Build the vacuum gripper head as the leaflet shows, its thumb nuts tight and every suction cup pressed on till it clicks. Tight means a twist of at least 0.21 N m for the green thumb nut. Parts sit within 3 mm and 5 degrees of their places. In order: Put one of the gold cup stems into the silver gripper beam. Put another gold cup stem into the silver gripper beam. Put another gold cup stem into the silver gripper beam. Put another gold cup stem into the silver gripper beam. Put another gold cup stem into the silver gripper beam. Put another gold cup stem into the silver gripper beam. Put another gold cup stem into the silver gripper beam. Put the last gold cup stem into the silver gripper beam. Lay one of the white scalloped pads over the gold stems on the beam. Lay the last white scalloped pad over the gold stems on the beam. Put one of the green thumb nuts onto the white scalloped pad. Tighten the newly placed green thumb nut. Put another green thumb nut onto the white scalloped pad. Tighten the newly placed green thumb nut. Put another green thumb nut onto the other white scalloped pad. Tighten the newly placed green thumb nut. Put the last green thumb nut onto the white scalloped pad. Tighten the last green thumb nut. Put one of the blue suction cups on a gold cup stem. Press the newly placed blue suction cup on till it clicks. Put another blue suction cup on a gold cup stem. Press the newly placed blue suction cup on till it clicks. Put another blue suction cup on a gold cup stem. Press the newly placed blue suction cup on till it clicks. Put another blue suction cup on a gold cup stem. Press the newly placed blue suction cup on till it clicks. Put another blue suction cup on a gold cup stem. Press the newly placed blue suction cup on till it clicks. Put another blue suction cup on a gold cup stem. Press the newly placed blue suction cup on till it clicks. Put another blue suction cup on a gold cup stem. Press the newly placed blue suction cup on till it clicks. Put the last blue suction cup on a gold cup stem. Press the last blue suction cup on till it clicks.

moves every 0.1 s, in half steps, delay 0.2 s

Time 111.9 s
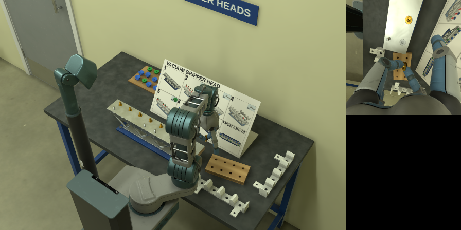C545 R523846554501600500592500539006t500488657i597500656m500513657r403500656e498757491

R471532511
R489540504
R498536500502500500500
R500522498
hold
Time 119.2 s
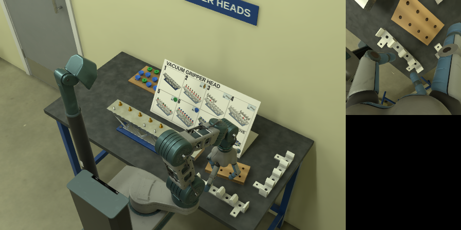C545 R540852509500600500579500439063t500459658i623500639m500541658r377500639e490758465

Rt500472496m500533495
Rt500485496i490500505r511500505
Rm500510497
hold
R500502500t500505500i492500501m500494500r507500501
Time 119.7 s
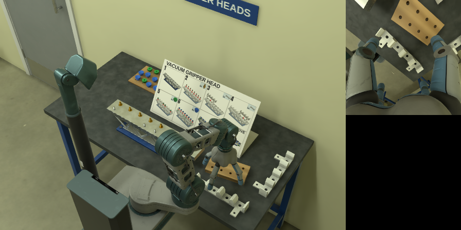C545 R540852509500600500579500439160t500410658i595500656m500589658r405500656e490758465

R498514498t500507501i495500501m500496501r505500501
R499528496t500505502i491500503m500491503r508500503e516494499
R499534494t500508500i492500500m500492500r508500500e523492498
R499534494t500510499i490500499m500490499r509500499e522494502
R499534496r507500498e518498503
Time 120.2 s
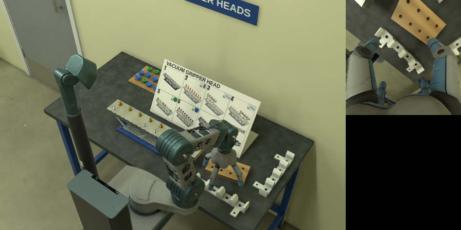C545 R540855509500600500579499439156t500413658i588500658m500588658r412500658e492758465

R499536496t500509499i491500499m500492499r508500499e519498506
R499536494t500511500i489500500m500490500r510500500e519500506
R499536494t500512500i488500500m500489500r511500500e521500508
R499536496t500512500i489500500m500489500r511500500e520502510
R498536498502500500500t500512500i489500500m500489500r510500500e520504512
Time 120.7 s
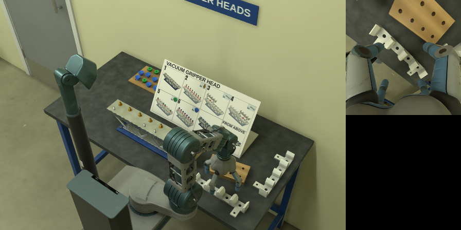C545 R540864507500600499579499439128t500427657i574500658m500575658r425500658e498757466

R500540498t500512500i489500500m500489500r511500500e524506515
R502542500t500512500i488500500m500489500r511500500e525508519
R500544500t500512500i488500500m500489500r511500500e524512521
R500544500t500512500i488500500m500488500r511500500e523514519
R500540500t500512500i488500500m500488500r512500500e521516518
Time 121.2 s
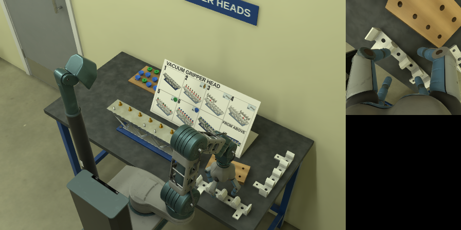C545 R540875506500600500579500439093t500446658i558500658m500558658r441500658e504758471

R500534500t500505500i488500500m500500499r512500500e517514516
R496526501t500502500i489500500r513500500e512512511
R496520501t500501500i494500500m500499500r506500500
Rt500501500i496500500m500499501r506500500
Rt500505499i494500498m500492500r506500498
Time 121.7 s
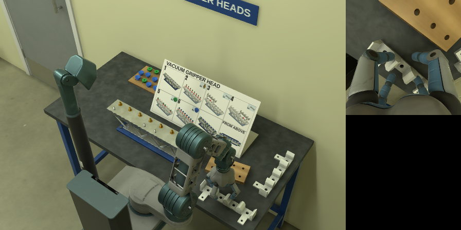C545 R540882506501600500579499439082t500457658i540500658m500558657r457500658e508761474

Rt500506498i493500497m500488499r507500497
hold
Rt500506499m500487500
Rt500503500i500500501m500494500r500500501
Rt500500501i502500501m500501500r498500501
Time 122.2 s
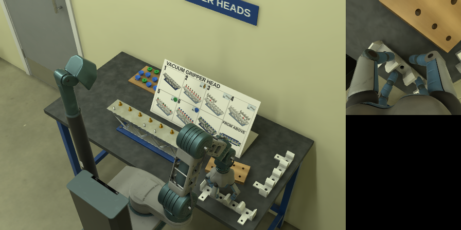C545 R540883507501600500579499439085t500457657i532500655m500561657r466500656e508761475

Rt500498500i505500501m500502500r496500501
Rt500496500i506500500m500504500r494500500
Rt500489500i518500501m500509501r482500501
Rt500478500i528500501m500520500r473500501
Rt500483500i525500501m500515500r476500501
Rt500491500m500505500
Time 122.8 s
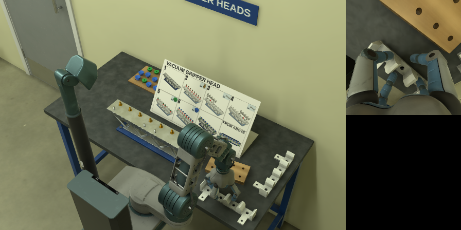C545 R540884506500600500579500439095t500452657i539500656m500566657r460500657e509762475

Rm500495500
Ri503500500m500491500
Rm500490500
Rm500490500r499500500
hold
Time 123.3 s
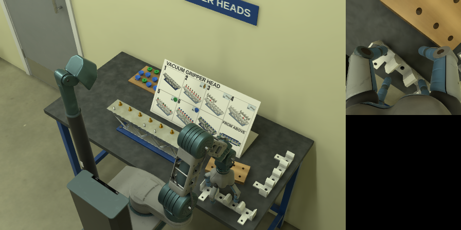C545 R540884506500600500579500439120t500435658i563500657m500575657r437500658e509762475

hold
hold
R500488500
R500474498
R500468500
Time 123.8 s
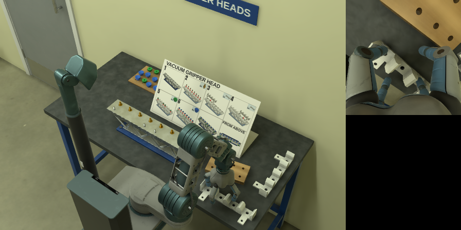C545 R540884506500600500579500439111t500435658i564500657m500565657r436500658e509762475

R500470500
R500472500
R503472496
R508476489
R516482479
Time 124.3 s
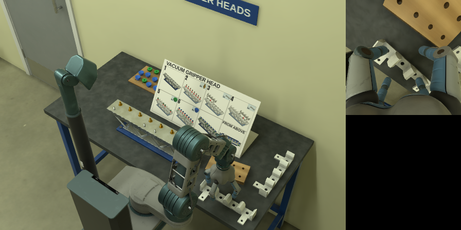C545 R540877506500600500579500439111t500435658i564500657m500565657r436500658e504760470

R522490472
R523494466
R521498467
R519498473
R511498484
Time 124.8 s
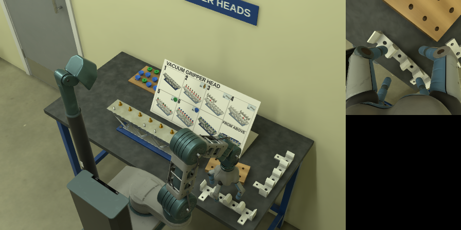C545 R544873501500600500579500439111t500435658i564500657m500565657r436500658e503759466

hold
R500500500
hold
hold
Rt500511500i488500500m500487500r512500500
hold
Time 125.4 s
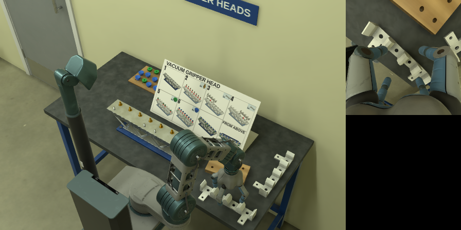C545 R546872497500600500579500439111t500435658i564500657m500565657r436500658e503759465

Rt500511500i488500500m500488500r512500500
Rt500512500i488500500m500488500r512500500
Rt500512500i488500500m500488500r512500500
Rt500513500i488500500m500488500r512500500
Ri489500500m500488500r512500500
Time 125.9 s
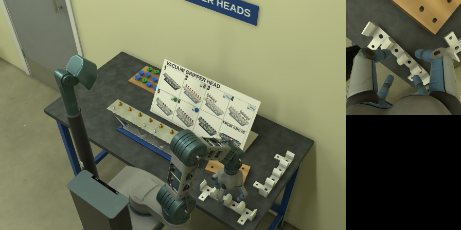C545 R546872497500600500579500439083t500449658i551500658m500551657r449500658e503759465

Rt500504499i494500499m500494499r506500499
Rt500504500i496500500m500496500r504500500
Rt500505499i495500499m500495499r505500499
Rt500509498i488500497m500489497r512500497
Rt500502499i497500499m500497499r503500499
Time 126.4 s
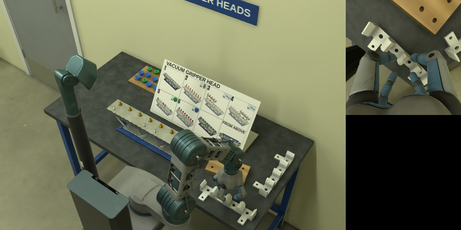C545 R546872497500600500579500439056t500462657i537500657m500537657r463500657e503759465

Rt500498501i502500501m500502501r498500501
hold
hold
R500512500
R500522498r499500500
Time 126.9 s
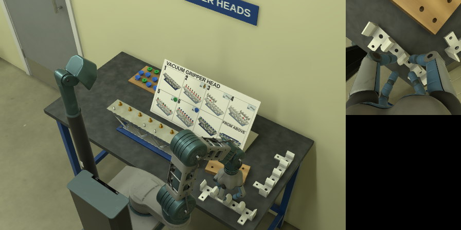C545 R546872497500600500579500439050t500465657i534500657m500534657r466500657e503759465

R500528498
R500528500
R500528500
R500528500
R498528500
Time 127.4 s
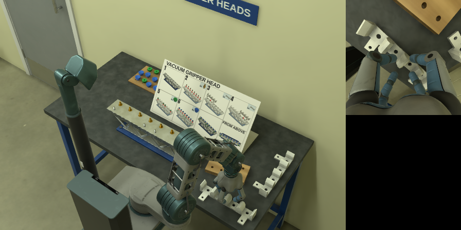C545 R546878497500600500579500439051t500465658i535500658m500535657r465500658e506760468

R498526500
R500516500
hold
hold
Rt500506500i495500500m500495500r505500500
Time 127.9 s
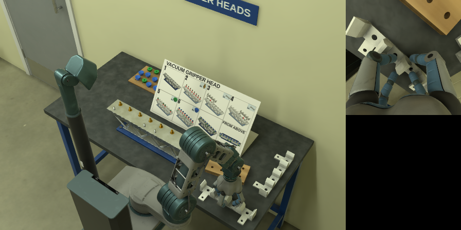C545 R546884497500600500579500439052t500465658i535500658m500535657r465500658e511762471

hold
Rt500506500i495500500r505500500
Rt500506500i495500500m500495500r505500500
Rt500506500i495500500m500495500r505500500
Rt500506500i495500500r505500500
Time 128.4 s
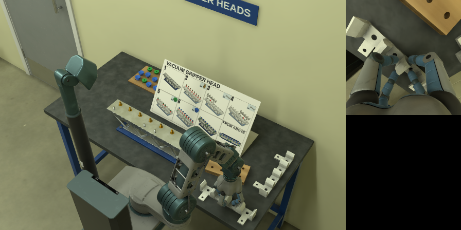C545 R546884497500600500579500439042t500470658i531500658m500531657r469500658e511762471

Rt500506500i500500499m500495500r505500500
Rt500506500i501500499m500495500r502500500
Rt500501499r500500499
Rt500500499m500495500
Rm500495500
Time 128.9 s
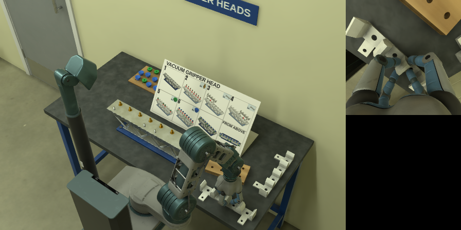C545 R546884497500600500579500439026t500479658i529500657m500524657r474500658e511762471

Rm500495500
Rm500498500
Rt500508497i488500496m500489495r512500496
Rt500516492i476500489m500478487r523500489
Rt500522488i468500483m500469479r531500482
R500494500t500520488i470500483m500470480r530500483
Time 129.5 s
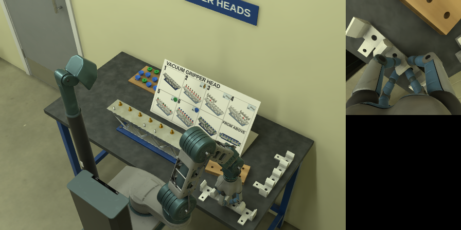C545 R546884497500600500579500439021t500479657i528500657m500519657r475500657e511762471

R500488500t500519489
R500482500
R500480500
R500472502
R502460502
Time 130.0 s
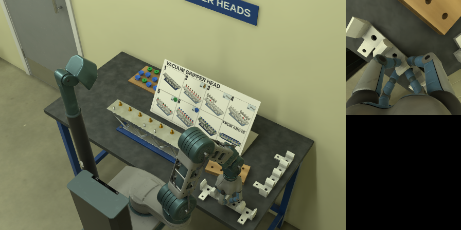C545 R546882497500600500579500439018t500480656i526500656m500518657r476500656e509761470

R503444505
R503430505
R503422507
R503418507
R502418513
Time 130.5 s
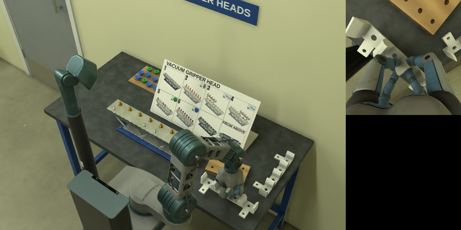C545 R547869497500600500579500439018t500480656i526500656m500518657r476500656e502759465

R502422523
R498434542
R494450564
R488466581
R485478589
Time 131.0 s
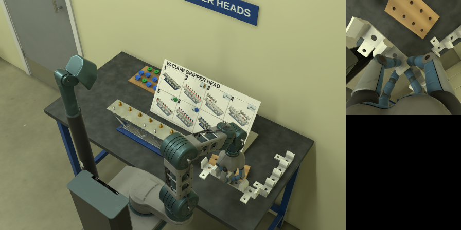C545 R547849504500600500579500439018t500480656i526500656m500518657r476500656e495757460

R485486591
R485488591
R479488590
R473488588
R462490582
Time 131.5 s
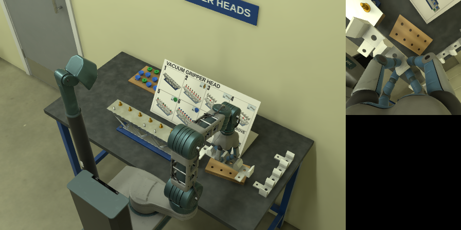C545 R543844527500600500579500439018t500480656i526500656m500518657r476500656e501758471

R453492576
R442494570
R435496565
R430496558
R428498555
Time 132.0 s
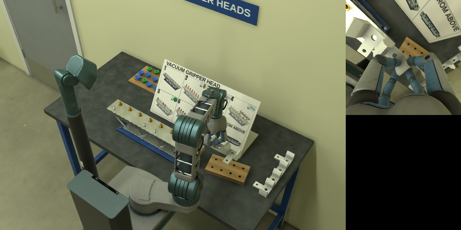C545 R531843548500600500579500439018t500480656i526500656m500518657r476500656e504758483

R426498555
R426498555
R425498553
R425498553
R424496555
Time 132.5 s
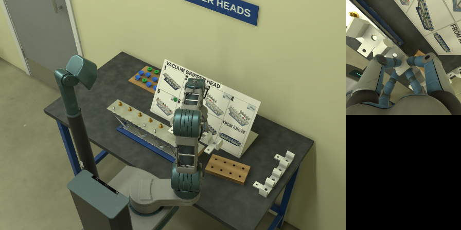C545 R512843562500600500579500439018t500480656i526500656m500518657r476500656e503758492

R424496555
R426498555
R427498553
R425498553
R425498553
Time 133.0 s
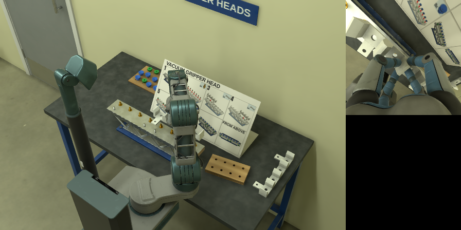C545 R492842577500600500579500439018t500480656i526500656m500518657r476500656e499759506

R425498553
R424498555
R424498555t500518490
R424498555
R424498555e466542559
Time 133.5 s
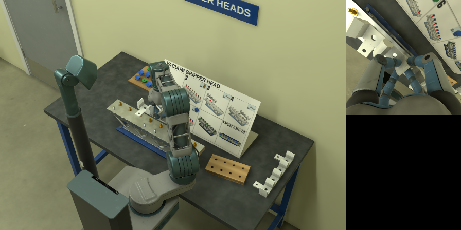C545 R472842591500600500579500439018t500480656i526500656m500518657r476500656e492761521

R424498555e464548560
R425500551
R422500556
R429502553500502500500
R441498544
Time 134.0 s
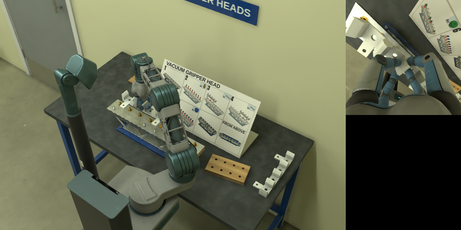C545 R452842605500600500579500439018t500480656i526500656m500518657r476500656e482769538

R457502530
R474512517
R491518506
R500520500
R500516498
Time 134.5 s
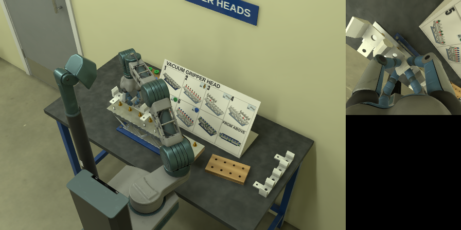C545 R440844614500600499579499438018t500480656i526500656m500518657r476500656e472774550

hold
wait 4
R500498498
hold
hold
hold
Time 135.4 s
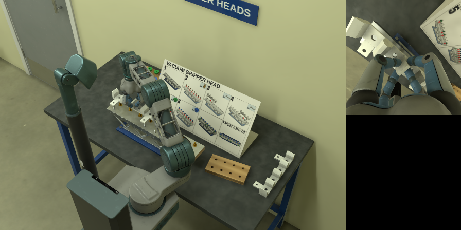C545 R440847614500600500579500438018t500480656i526500656m500518657r476500656e472775550

R500502498
R500506498
R498508498t500517491i470500483m500470480r529500483
R500508500
R500508498
R500506498
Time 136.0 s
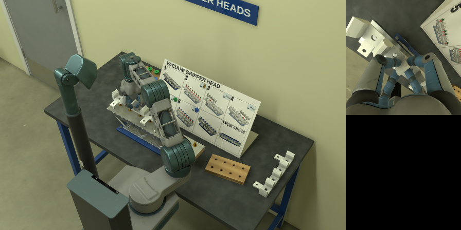C545 R440849613500600500579500438018t500480656i526500656m500518657r476500656e472775550

R500504498
hold
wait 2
R500498500
R502500500
R502502500
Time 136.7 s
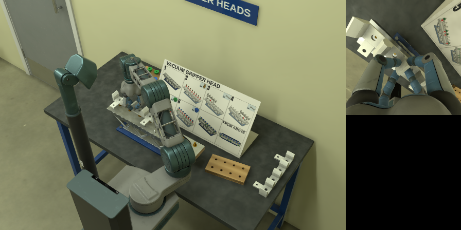C545 R440850613500600500579500438018t500480656i526500656m500518657r476500656e472775550

R500504500
R498504500
R500504500
R500504500
hold
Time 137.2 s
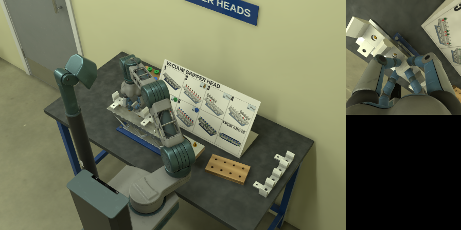C545 R440852613500600500579500438018t500480656i526500656m500518657r476500656e472776550

R500500498
hold
hold
R500498500
hold
